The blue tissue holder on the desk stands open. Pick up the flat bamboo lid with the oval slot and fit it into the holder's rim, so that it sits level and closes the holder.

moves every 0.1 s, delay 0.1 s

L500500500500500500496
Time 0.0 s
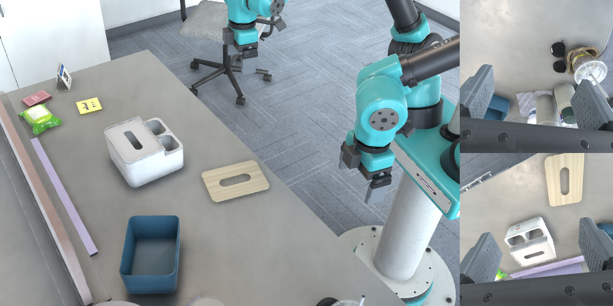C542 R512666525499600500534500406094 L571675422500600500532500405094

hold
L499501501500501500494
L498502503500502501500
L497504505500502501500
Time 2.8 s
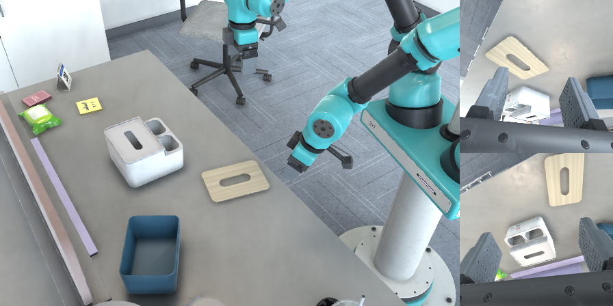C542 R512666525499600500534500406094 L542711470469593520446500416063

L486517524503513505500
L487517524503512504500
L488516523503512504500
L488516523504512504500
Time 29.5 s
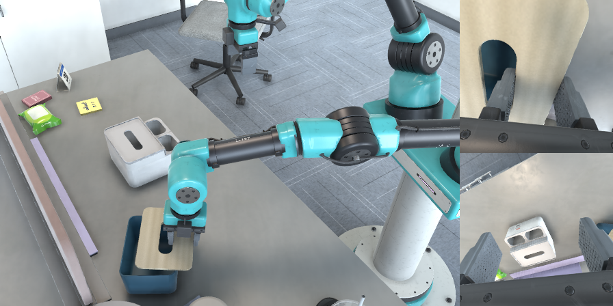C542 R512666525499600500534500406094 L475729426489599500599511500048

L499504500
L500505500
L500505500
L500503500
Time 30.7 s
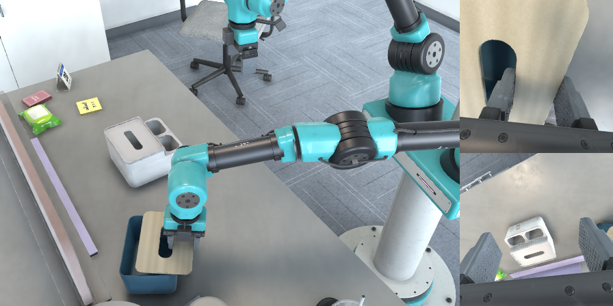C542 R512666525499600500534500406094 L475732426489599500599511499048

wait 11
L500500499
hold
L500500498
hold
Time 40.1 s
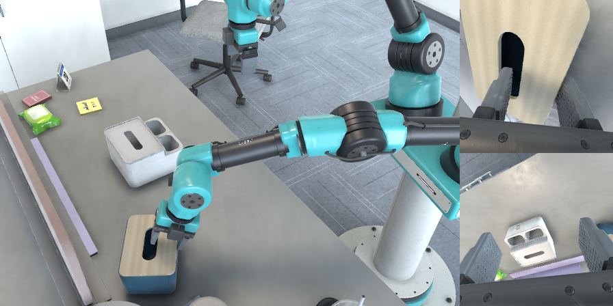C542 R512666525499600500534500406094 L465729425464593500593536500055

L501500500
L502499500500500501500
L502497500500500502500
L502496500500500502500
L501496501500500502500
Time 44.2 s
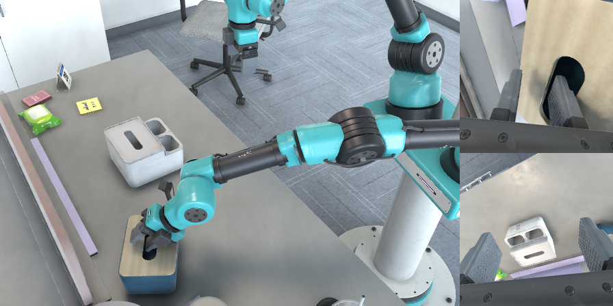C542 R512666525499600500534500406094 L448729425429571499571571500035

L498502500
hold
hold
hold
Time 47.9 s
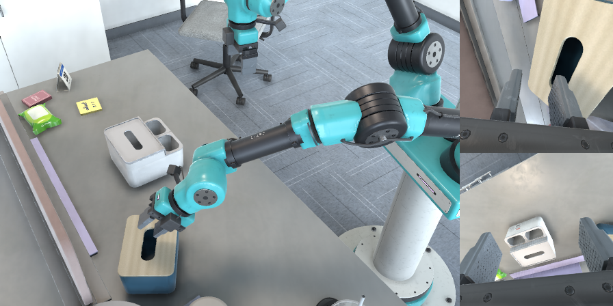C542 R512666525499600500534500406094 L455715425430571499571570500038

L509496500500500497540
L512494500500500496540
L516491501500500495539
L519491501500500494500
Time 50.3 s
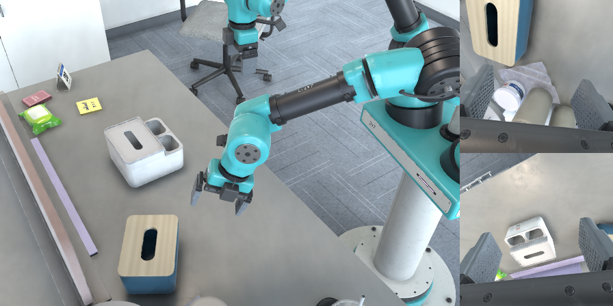C542 R512666525499600500534500406094 L495697426465594500594535500094

hold
hold
hold
hold
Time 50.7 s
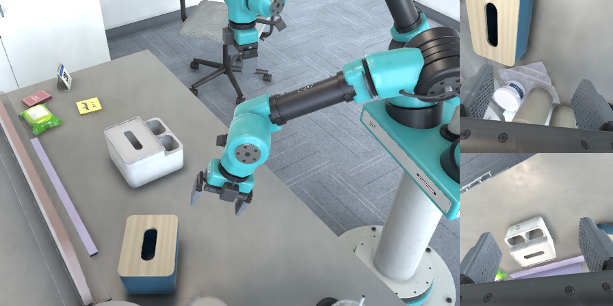C542 R512666525499600500534500406094 L495697426465594500594535500094

hold
hold
hold
hold
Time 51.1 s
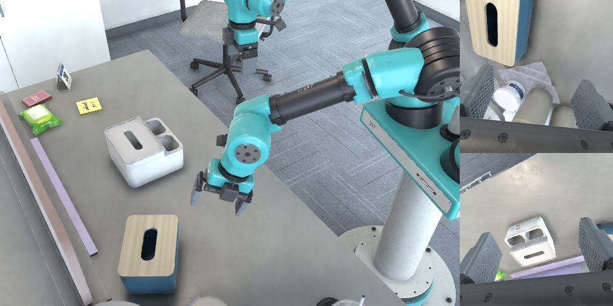C542 R512666525499600500534500406094 L495697426465594500594535500094

done
